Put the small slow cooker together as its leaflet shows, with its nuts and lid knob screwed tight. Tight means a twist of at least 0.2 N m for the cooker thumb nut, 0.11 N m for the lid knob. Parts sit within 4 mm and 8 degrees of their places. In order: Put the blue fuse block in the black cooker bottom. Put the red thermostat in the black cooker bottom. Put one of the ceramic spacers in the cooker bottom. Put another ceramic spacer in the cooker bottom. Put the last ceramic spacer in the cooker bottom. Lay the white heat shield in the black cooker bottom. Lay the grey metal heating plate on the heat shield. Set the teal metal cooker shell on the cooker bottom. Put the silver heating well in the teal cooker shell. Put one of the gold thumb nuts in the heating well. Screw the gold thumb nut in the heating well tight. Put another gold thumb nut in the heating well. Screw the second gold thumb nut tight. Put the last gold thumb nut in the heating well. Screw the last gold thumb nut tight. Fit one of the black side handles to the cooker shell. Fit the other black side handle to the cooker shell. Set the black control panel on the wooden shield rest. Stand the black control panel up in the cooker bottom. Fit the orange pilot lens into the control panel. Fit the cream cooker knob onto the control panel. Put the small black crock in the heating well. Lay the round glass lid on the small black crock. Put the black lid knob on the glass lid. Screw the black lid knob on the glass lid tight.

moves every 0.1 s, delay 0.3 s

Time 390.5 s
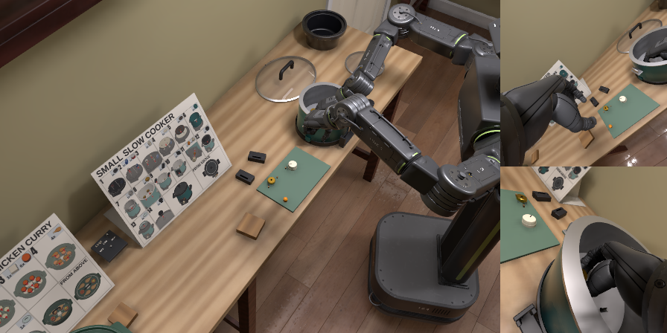C553 R556836549496599485403500523017t509524604i519554605m504555604r491536547l482535543e622774612 L538772482500600500576500435020t513483604i513438605m506463562r491466555l481466549e605739411

R501499500500500500500
hold
hold
hold
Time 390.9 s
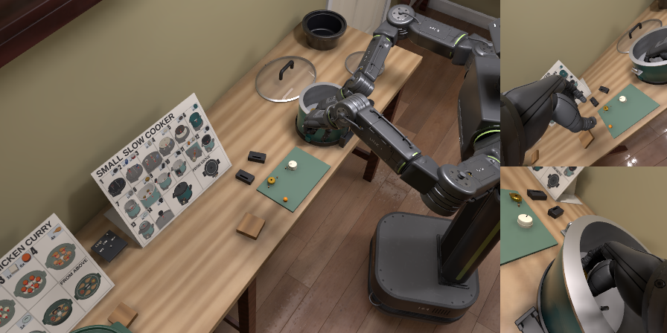C553 R556836549496599485404500527018t510524604i519555605m504555604r491536547l482535543e622774612 L538772482500600500576500435020t513483604i513438605m506463562r491466555l481466549e605739411

hold
R500499499500500500500
R500499498500497500500
R500499498500492500500
R499499498500486500500
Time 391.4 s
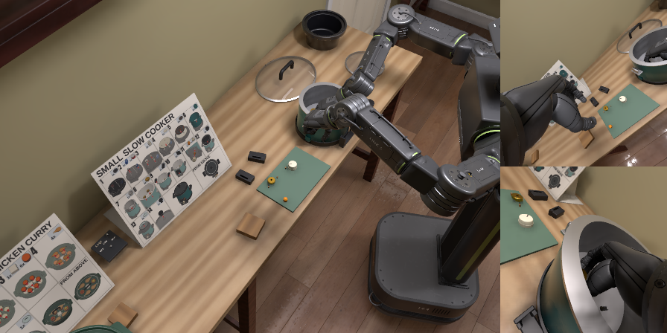C553 R556836550496599485403500525018t511524604i519555605m504554604r491536547l482535543e622774612 L538772482500600500576500435020t513483604i513438605m506463562r491466555l481466549e605739411

R499499498500482501500
R499499498500483501500
R499499497500486501500t513533483m500487494
hold
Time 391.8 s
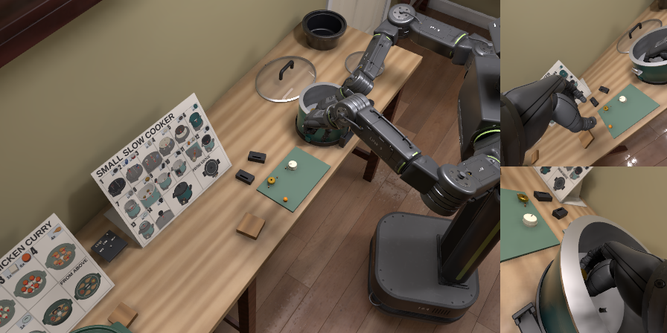C553 R556836550498599484401500515018t513524604i519555605m504554604r491536547l482535543e623774613 L538772483500600500576500435020t513483604i513438605m506463562r491466555l481466549e605739411

hold
R500498496500498500500t509533484m501489495
hold
hold
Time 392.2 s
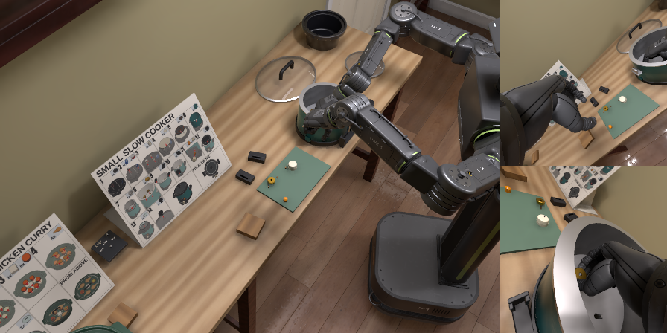C553 R556836550499599484400499501017t516523604i519555605m504552604r491536547l482535543e625774615 L538772483500600500576500435020t513483604i513438605m506463562r491466555l481466549e605739411

hold
R501499499t507533484m499489495
hold
hold
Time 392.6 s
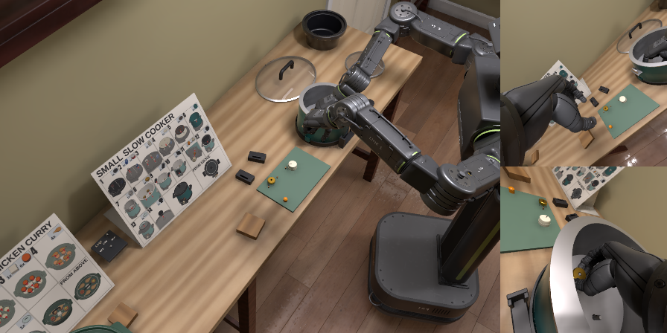C553 R556836550499599484400499499018t517523604i519555605m505552604r491536547l482535543e625773615 L538772483500600500576500435020t513483604i513438605m506463562r491466555l481466549e605739411

Rt505533484
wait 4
Rt505532485m500490495 Lt500501500i500499500
Rt502516495i499492498m500495498 Lt500503500i500497500
R501499500t501500500i500501500m501500500
Rt500499500m500501500
Rt501499500i500502500m500501500
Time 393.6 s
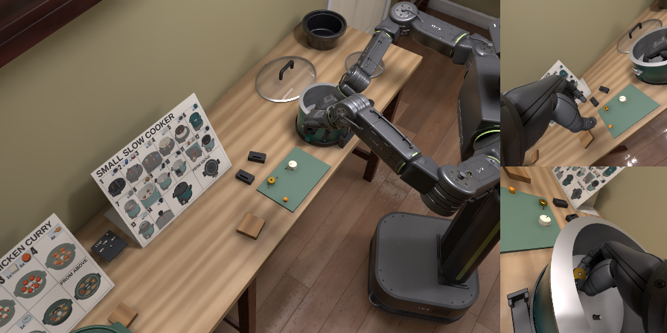C553 R556836550499599484400499499018t515523604i519555605m504552604r491536547l482535543e625774615 L538772482500600500576500435021t513484604i513437605m506463562r491466555l481466549e605739411

Rt501499500i500502500m500502500
Rt501498500i500503500m500503500
Rt499492499i500507500m500509500r500500501l500500502
Rt498494500i501505501m501508501r500498505l500498504
R501500500i501503500r500499504l501497504
Rt498499500r500498506l501498504
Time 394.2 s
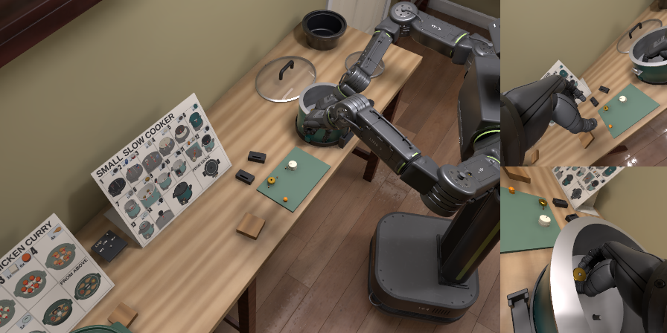C553 R556836550499599484400499500028t516518604i519560605m504557604r491536547l482535543e625773615 L538772482500600500576500435024t513486604i513435605m506463562r491466555l481466549e605739411

Rl500500502
Rt499501500r500499504l500500502
Rr500500502
hold
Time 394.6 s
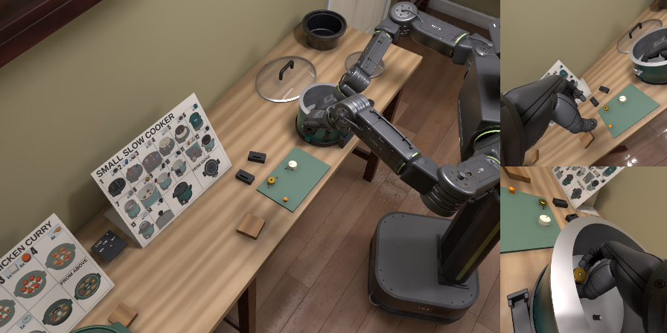C553 R555836550499599484400499500036t513514604i520563605m505563605r491534553l482533548e625774615 L538772482500600500576500435024t513486604i513435605m506463562r491466555l481466549e605739411

R501492499l501500501 L500504501501498500500
R501480498 L497511503501494500500
R501464498 L491525505502488499500
R501451500 L486539508503483499500
R501442506501498500500e507471505 L481550510504479499500
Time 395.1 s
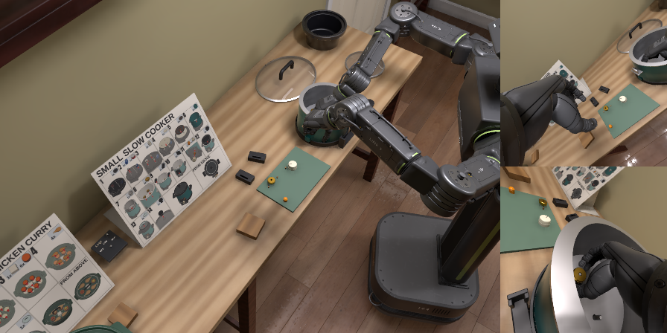C553 R555835550499599484400499500035t513515604i520563605m505563605r492534555l482533550e625773615 L538773482500600501577500436024t513486604i513435605m506463562r491466555l481466549e604740411

R501439515503494500500e513469509 L479557511505478499500
R502440524504491500500e518468511 L478560512505477499500
R503442531504490500500 L477562512505477499500e479513525
R503443535505490500500 L476562513505477500500e477515529
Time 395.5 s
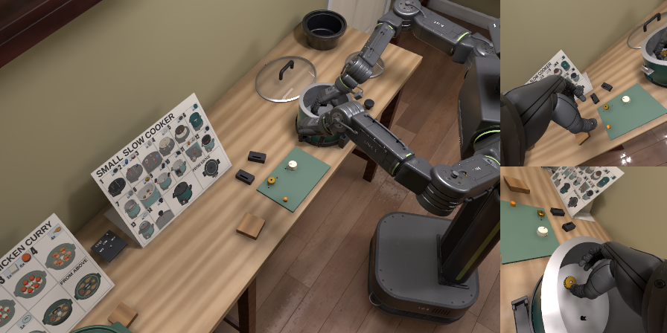C553 R555820550499599485400499499035t513515604i520563605m505563605r492534555l482533550e627765617 L533785485502600504587500451024t513486604i513435605m506463562r491466555l481466549e601742414

R503444537505489501500 L476561513505477500500e476519531
R503444537505489501500 L476560513505477500500e475531529
R503444537505489500500 L477560512505477500500
R503445536505490500500 L478560511504477499500
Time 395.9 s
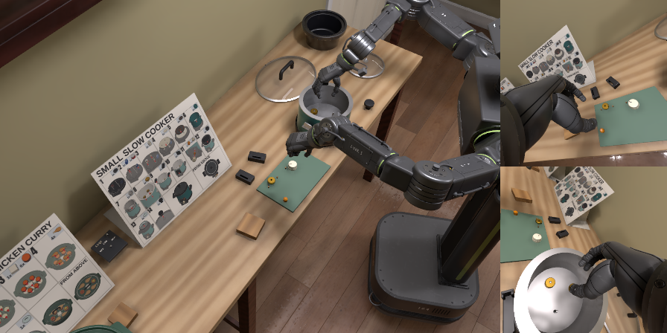C553 R556802560500599490401499488035t513515604i520563605m505563605r492534555l482533550e634756621 L525804489502600510597501474024t513486604i513435605m506463562r491466555l481466549e594746422

R503445535505490500500 L480560511504478500500
R503452530504490501500 L485554508504481500500
R503461524504491500500 L491545506503487501500
R503473515503494500500 L495530503502492501500
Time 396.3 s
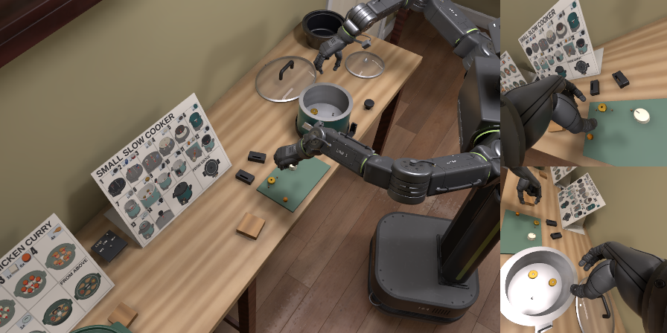C553 R556785572501600495403500477035t513515604i520563605m505563605r492534555l482533550e640752623 L517823493500599515600500498024t513486604i513435605m506463562r491466555l481466549e587757432

L498517500
L500507500
hold
R501499500
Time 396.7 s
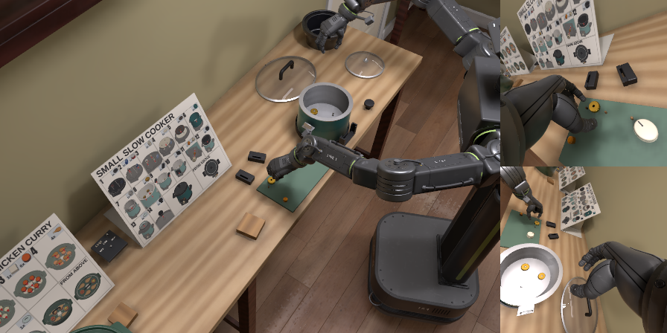C553 R557773580501600499405500468035t513515604i520563605m505563605r492534555l482533550e641750623 L513837495498598517599500513024t513486604i513435605m506463562r491466555l481466549e584765437

hold
hold
hold
L501499498
L501499497
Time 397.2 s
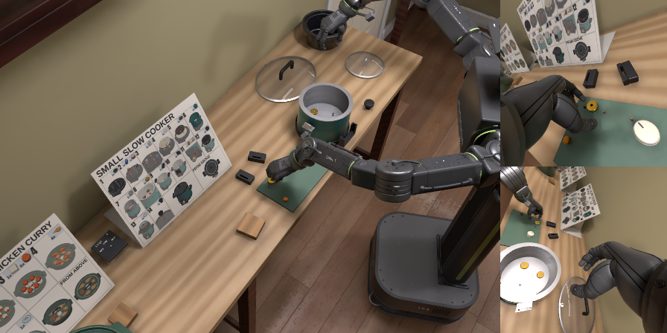C553 R557772580501600499405500468035t513515604i520563605m505563605r492534555l482533550e641750623 L513838495497598518599500513024t513486604i513435605m506463562r491466555l481466549e584765437

R501499498
L501499498
hold
hold
hold
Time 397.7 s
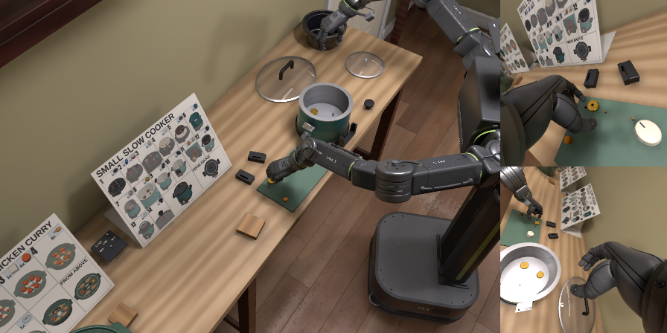C553 R557772580501600499405501468035t513515604i520563605m505563605r492534555l482533550e641750623 L513838494497598518599500513024t513486604i513435605m506463562r491466555l481466549e584765436

L494504501e497502511
L487509501
L485515502
R501500500 L488518501
L493518501
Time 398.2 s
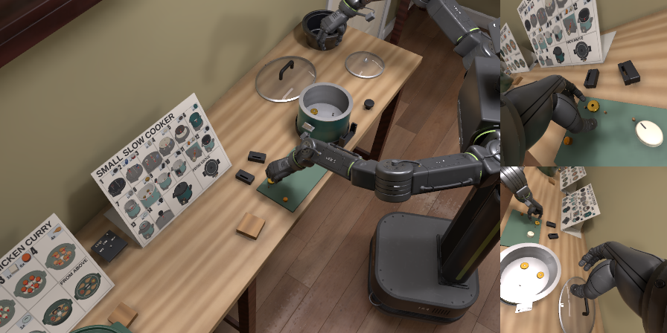C553 R557772580501600500405500468035t513515604i520563605m505563605r492534555l482533550e641750623 L512839494498598518599500513024t513486604i513435605m506463562r491466555l481466549e584766438

L498516500500500500500
hold
L501505499
hold
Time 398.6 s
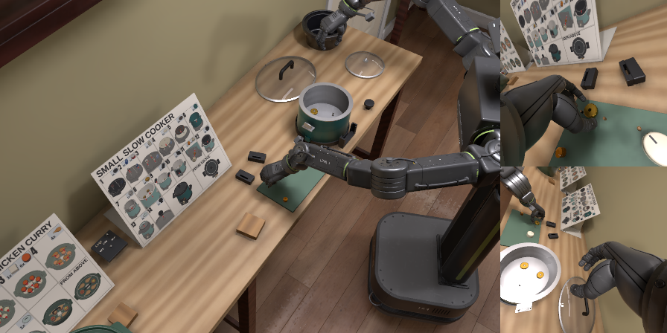C553 R557772580501600500405500468035t513515604i520563605m505563605r492534555l482533550e641750623 L508845495498598518599500513024t513486604i513435605m506463562r491466555l481466549e583770442

hold
hold
Lt500497500i500502500l501501501
Lt500495500i500505500
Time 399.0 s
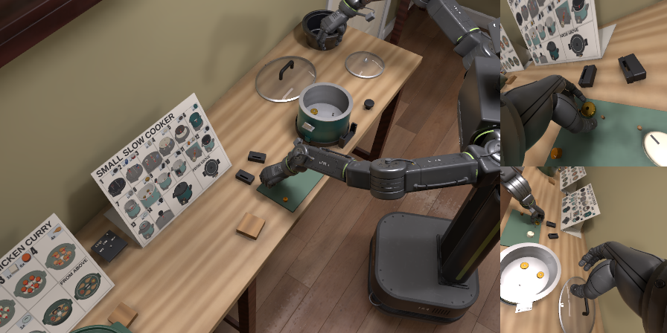C553 R557772580501600499405500468035t513515604i520563605m505563605r492534555l482533550e641750623 L508846495498598517599500513024t513486604i513435605m506463562r491466555l481466549e583771442

hold
Lt500496500i500505500
Lt500497500i500505500
Lt500497500i500505500
Lt500497500i500505500
Lt500501500i500501500
